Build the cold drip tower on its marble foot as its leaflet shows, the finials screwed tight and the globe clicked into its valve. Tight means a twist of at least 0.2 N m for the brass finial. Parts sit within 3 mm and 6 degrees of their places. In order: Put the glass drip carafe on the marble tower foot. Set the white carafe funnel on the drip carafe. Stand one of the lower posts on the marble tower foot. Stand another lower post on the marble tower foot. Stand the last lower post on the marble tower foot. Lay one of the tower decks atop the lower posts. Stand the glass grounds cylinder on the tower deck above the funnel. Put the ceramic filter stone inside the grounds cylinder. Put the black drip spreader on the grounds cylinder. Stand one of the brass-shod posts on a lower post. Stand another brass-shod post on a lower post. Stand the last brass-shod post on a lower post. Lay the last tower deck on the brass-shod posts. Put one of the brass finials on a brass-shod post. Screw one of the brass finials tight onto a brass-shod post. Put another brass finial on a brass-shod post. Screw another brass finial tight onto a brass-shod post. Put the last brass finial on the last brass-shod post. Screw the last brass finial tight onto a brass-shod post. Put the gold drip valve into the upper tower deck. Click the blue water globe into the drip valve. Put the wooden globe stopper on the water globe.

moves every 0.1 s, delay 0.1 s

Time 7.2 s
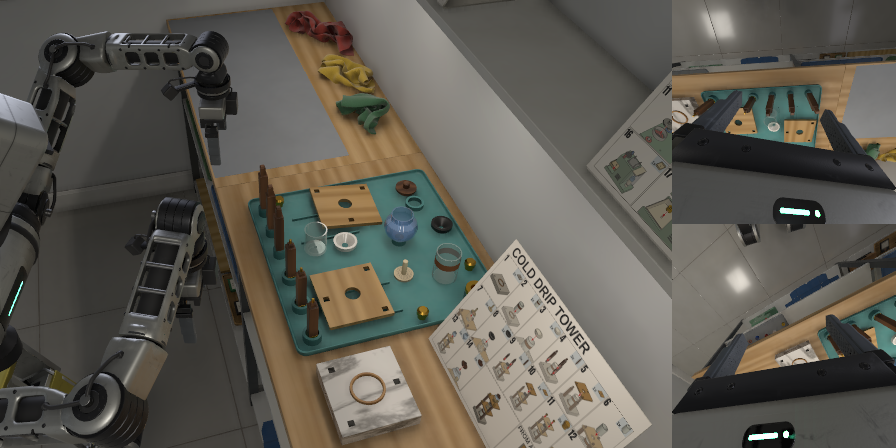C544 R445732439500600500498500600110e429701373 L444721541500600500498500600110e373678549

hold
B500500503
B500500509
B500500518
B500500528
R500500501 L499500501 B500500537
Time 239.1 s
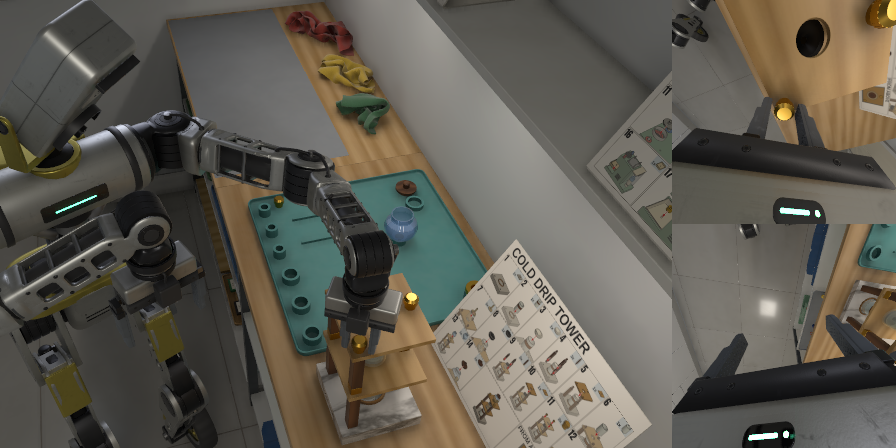C544 R439711417500600500578500563110e377680389 L515730421500600500600500504034e492696487

L500500501500445500500
L500500500500445500500e500500500
L500500500500444500500
L500499500500444500500
L500500500500445500500
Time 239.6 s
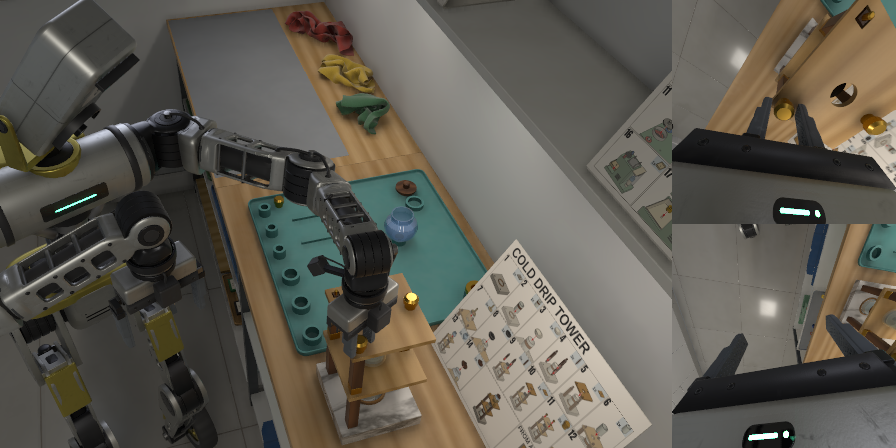C544 R439711417500600500578500563110e377680389 L515730422500600500547500588034e492697487

L500500500500445500500
L500500500500444501500e500498499
L500499500500444500500
L500499500500445500500
L500500500500445500500
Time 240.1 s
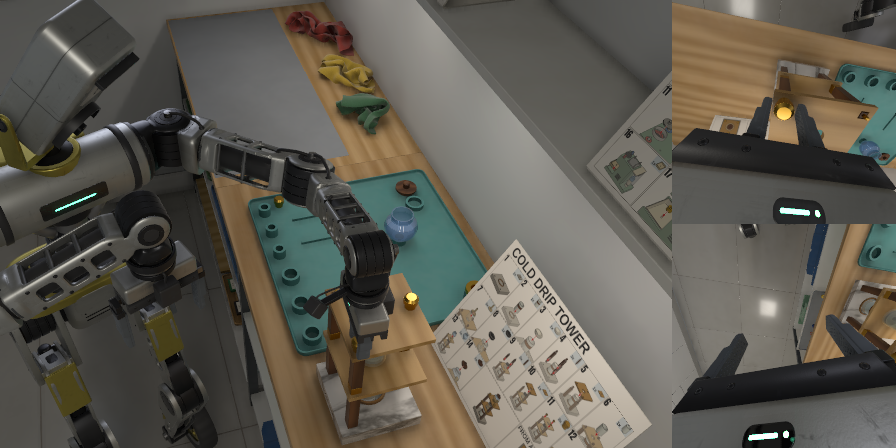C544 R439711417500600500578500563110e377680389 L515729422500600500456500590034e492697486

L500500500500455500500
L500500500500477500500
hold
L500500500500499500500
L500500500500500500466
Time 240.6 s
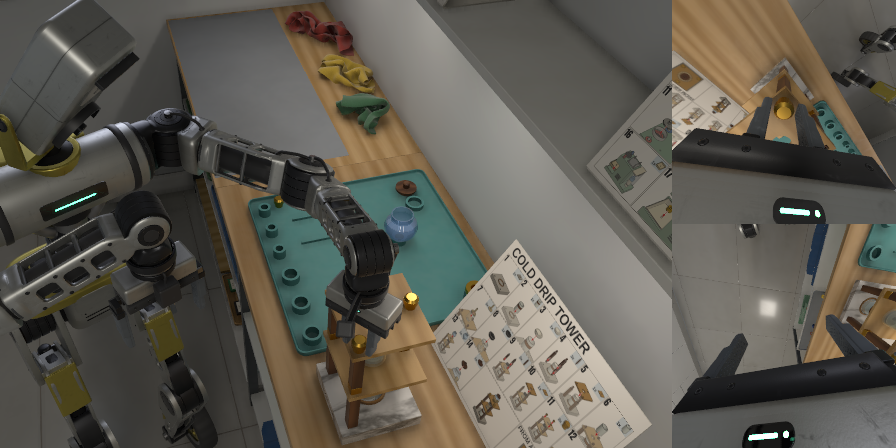C544 R439711417500600500578500563110e377680389 L515729422500600500417500556034e492698486

hold
hold
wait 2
L500502500
L500504500500503500500
L500504500500521500500
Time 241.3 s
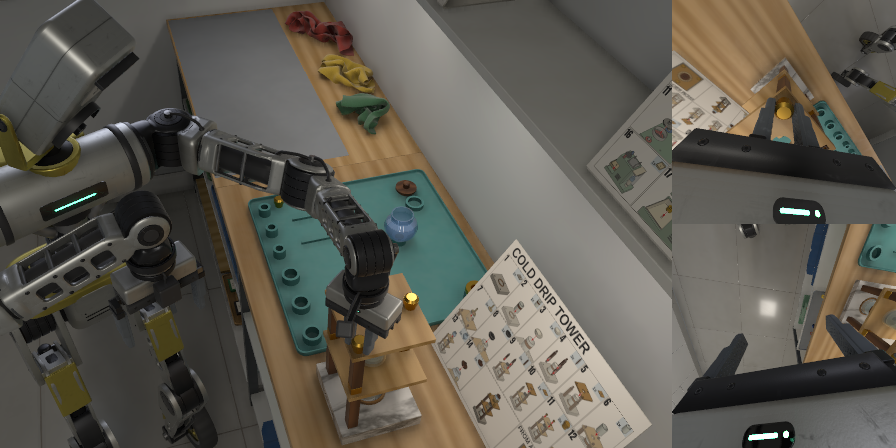C544 R439711417500600500578500563110e377680389 L515729422500600500419500558025e492698486

L500504500500542500500
L500504500500553500500e501499504
L500504500500556500500e502496503
L501504500500556500500
L501505500500556500500
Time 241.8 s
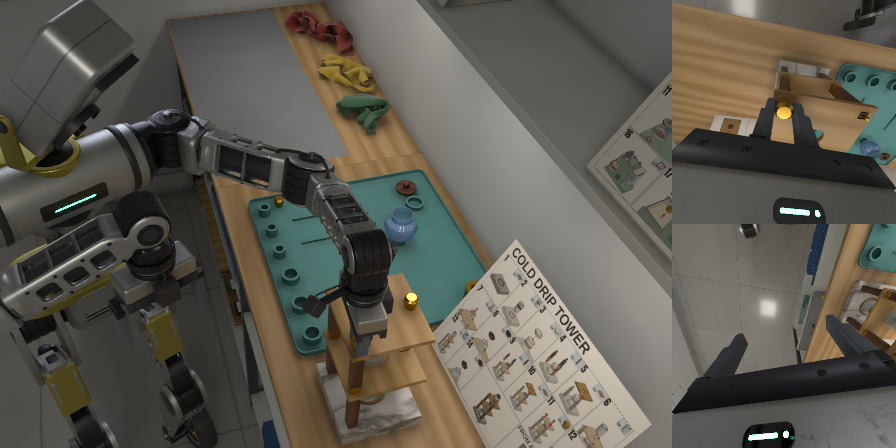C544 R439711417500600500578500563110e377680389 L515729422501600500496500600025e492696487

L500504500500556500500
L500505499501557500500
L501505499501557501500
L501505500500556501500
L500505500500556500500e501499503
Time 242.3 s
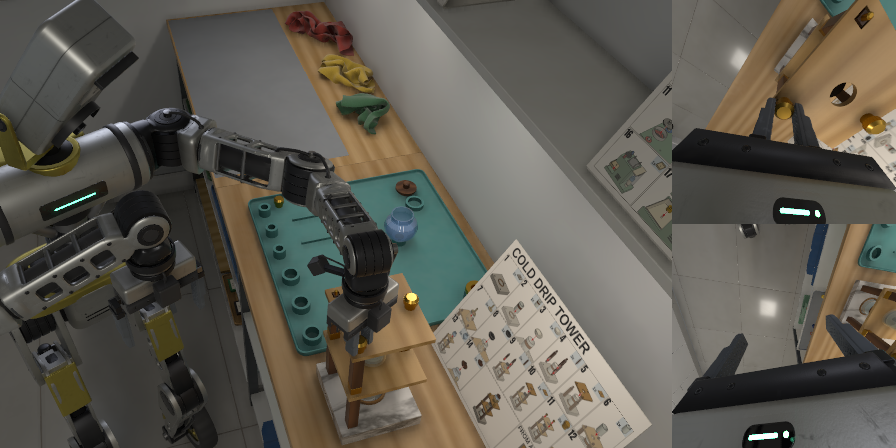C544 R439711417500600500578500563110e377680389 L515729422500600500590500544025e492696487

L500505500500556500500e501498503
L501505500501556500500e500499501
L501505500501556500500e500501501
L501505500500556500500e501501501
L501505501500557500500e501501503
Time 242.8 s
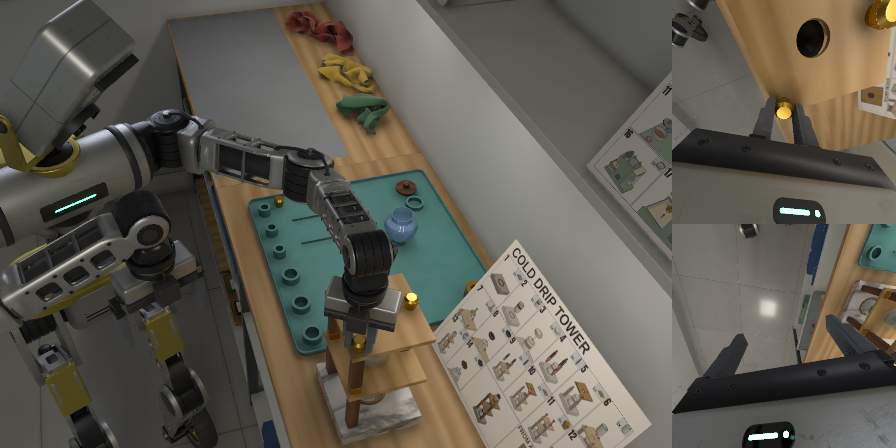C544 R439711417500600500578500563110e377680389 L515729421500600500583500445025e492695487

L501505500500557500500e501499500
L501505500501556500500
L500505500501556500500
L500505500500556500500
L501505500500556500500
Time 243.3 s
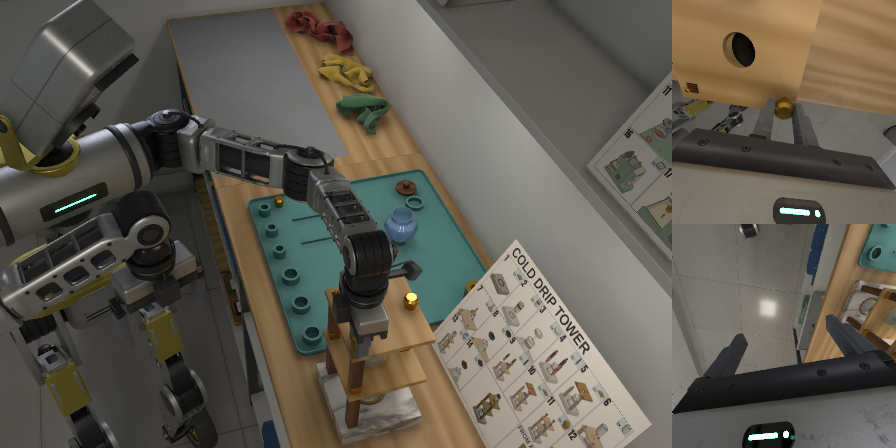C544 R439711417500600500578500563110e377680389 L515730422500600500494500400025e492694487

L501505500500556500500
L501505500500556500500
L501505500500554500500e501498502
L501505500500536500500
L501505500500514500500
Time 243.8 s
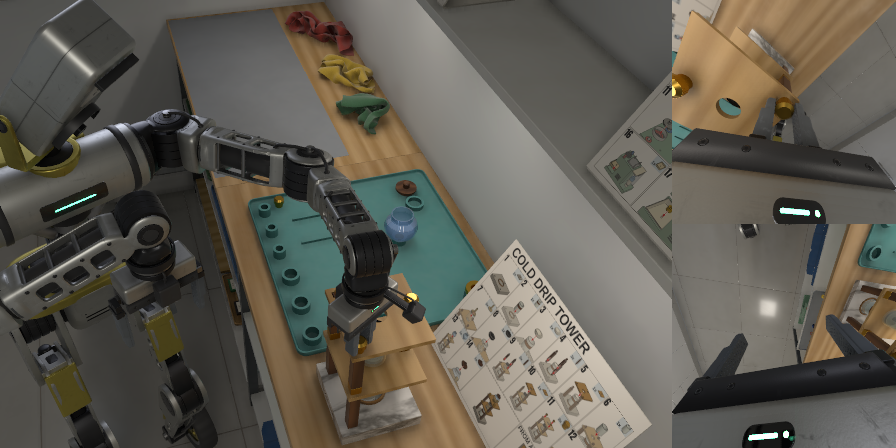C544 R439711417500600500578500563110e377680389 L515730422500600500424500436025e492693487

hold
hold
L501501500
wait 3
L500501500500500500514
L500501500500500500509
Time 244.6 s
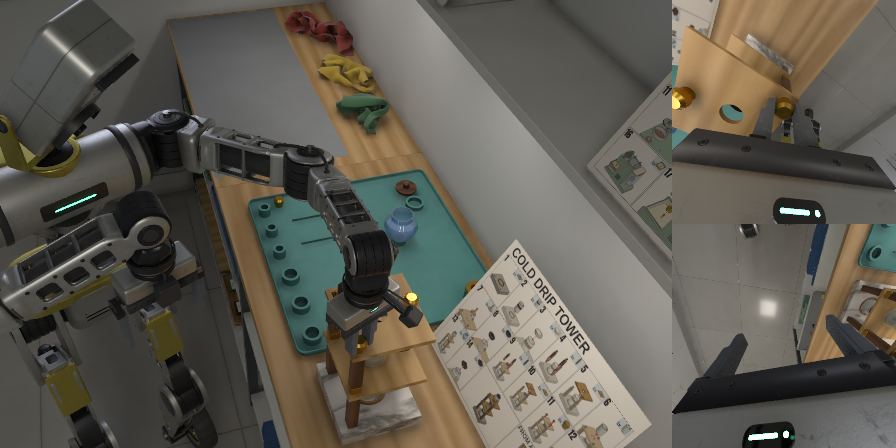C544 R439711417500600500578500563110e377680389 L515730422500600500422500437027e492693487

hold
hold
L500500500500494500500
L500502500500474500500
L500503500500457500500
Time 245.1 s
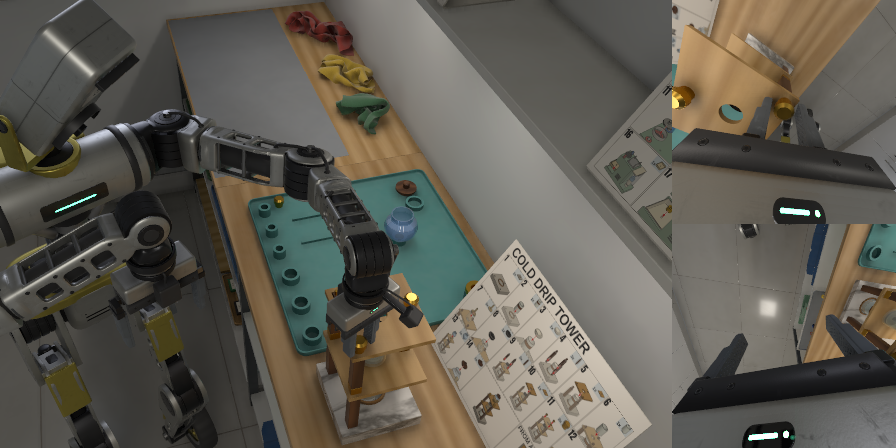C544 R439711417500600500578500563110e377680389 L515730422500600500434500425034e492694487

L500502500500450500500
L500500500500448500500
L500500500500448500500e500499501
L500500500500448500500
L500499500500448500500
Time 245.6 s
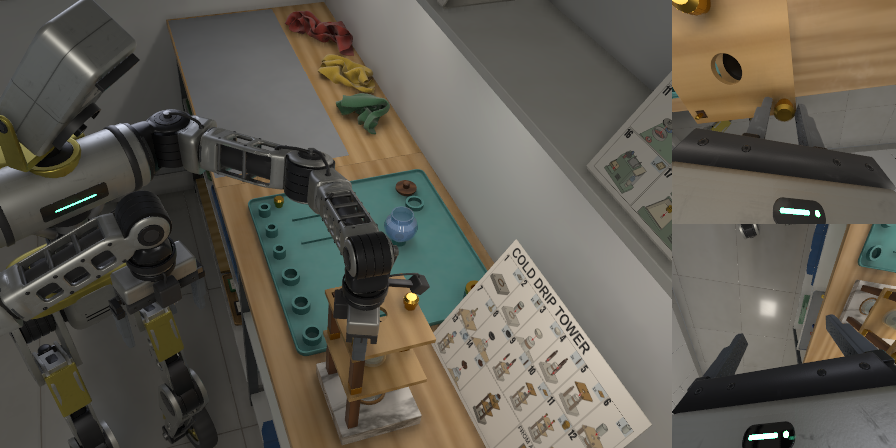C544 R439712417500600500578500563110e377681389 L515731422500600500523500403034e492695488

L500499500500448500500
L500500500500448500500
L500500500500448500500e500500500
L500500500500449500500
L500499500500449500500
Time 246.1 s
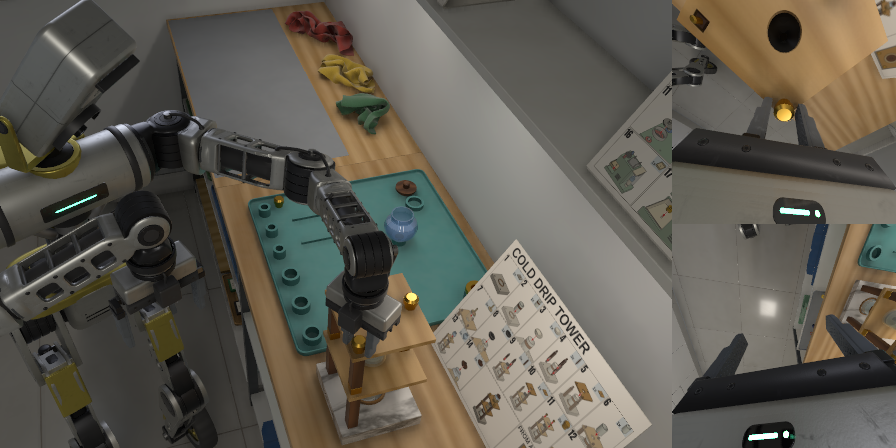C544 R439711417500600500578500563110e377680389 L515730422500600500590500456034e492695487

L500500500500448501500
L500500500500448501500e500499499
L500499500500448500500
L500499500500448500500
L500500500500448500500
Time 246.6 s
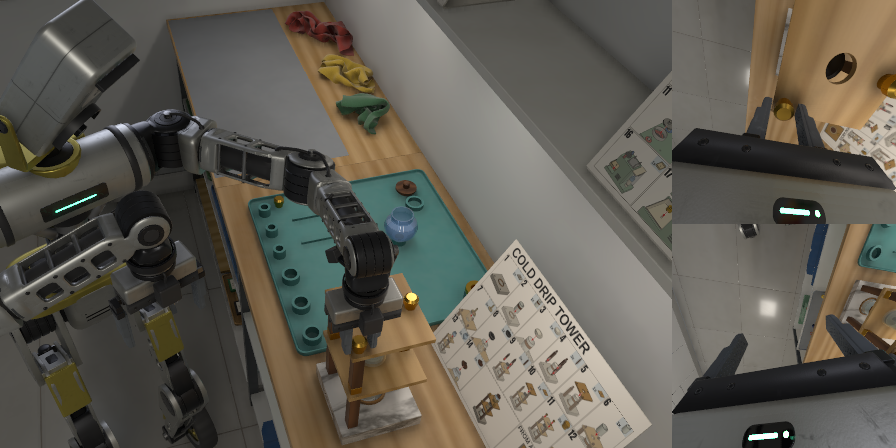C544 R439711417500600500578500563110e377680389 L515730422500600500582500557034e492696487

L500500500500448500500
L500500500500449500500e500499501
L500500500500449500500
L501499500500448500500
L500500500500448500500
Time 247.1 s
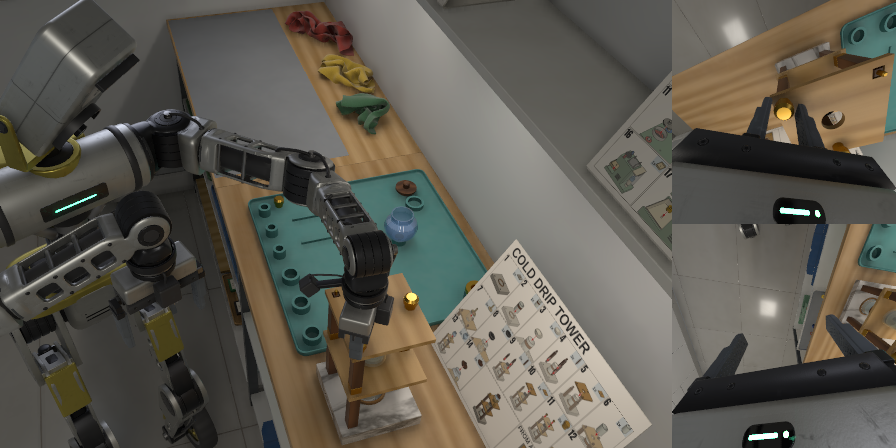C544 R439711417500600500578500563110e377680389 L515730422500600500509500600034e492697486

L500500500500448500500
L499500500500455500500
L500499500500474500500
hold
hold
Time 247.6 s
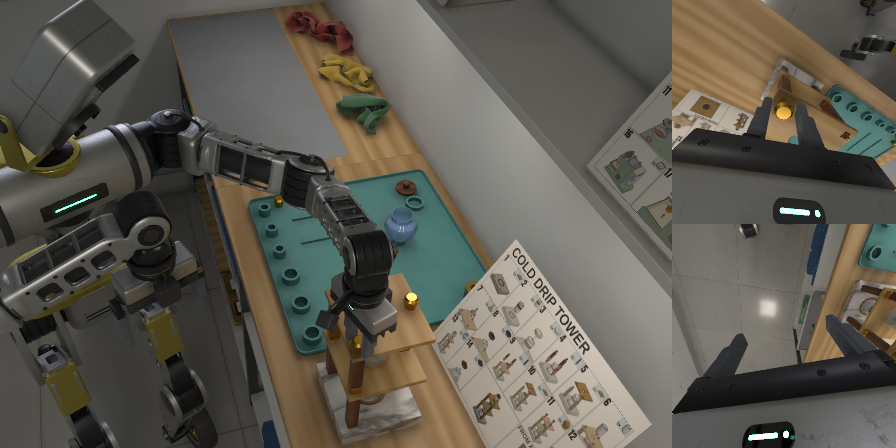C544 R439711417500600500578500563110e377680389 L515730422500600500441500580034e492698486

L500500500499500500466
hold
L500500500500500500500
hold
hold
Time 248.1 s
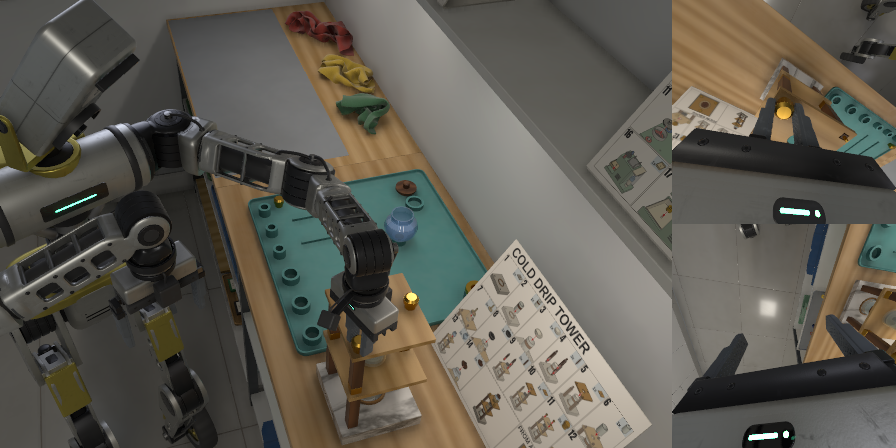C544 R439711417500600500578500563110e377680389 L515729422500600500441500580025e492698486

L500502500
L500504500500501500500
L500505500500516500500
L500505500500537500500e502497502
L500505500500549500500
L500505500500552500500
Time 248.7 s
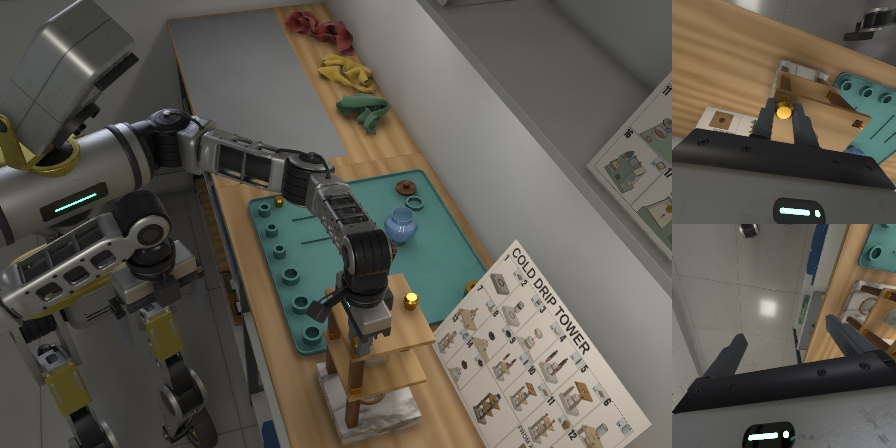C544 R439711417500600500578500563110e377680389 L515729422501600499491501600025e492697487

L500505500501553501500
L501505500501553501500
L500505500501553500500
L500505500500553500500
L500505500500553500500e501499503
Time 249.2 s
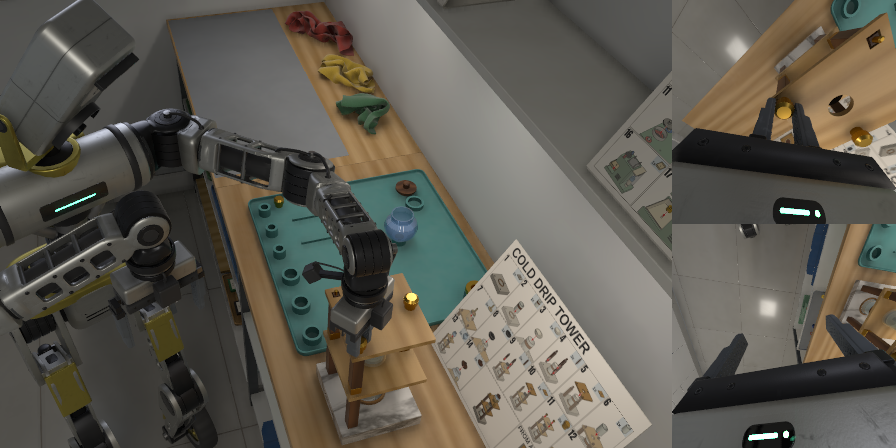C544 R439711417500600500578500563110e377680389 L515730422500600499571500570025e492697487

L501505500501553500500e500498502
L501505500501553500500e500500502
L501505500501553500500e500501501
L500505501501553500500e501499500
L501505500501553500500
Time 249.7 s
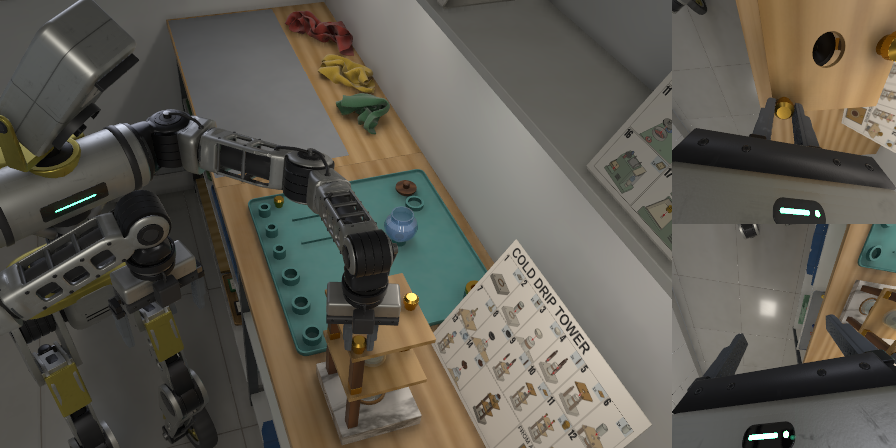C544 R439711417500600500578500563110e377680389 L515730421500600500595500470025e492695487

L501505501500553500500
L501505501500553500500
L501505500501553500500
L501505500501553500500
L501505501500549500500
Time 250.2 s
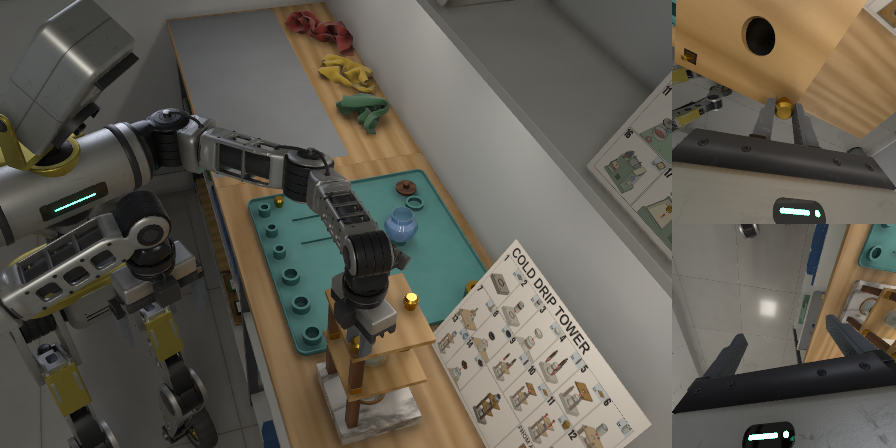C544 R439711417500600500578500563110e377680389 L515730421500600500537500407025e492695487

L501505501500543500500
L501505500500539500500e501497501
L501505500500538500500
L501505500500539500500
L500505501500539500500
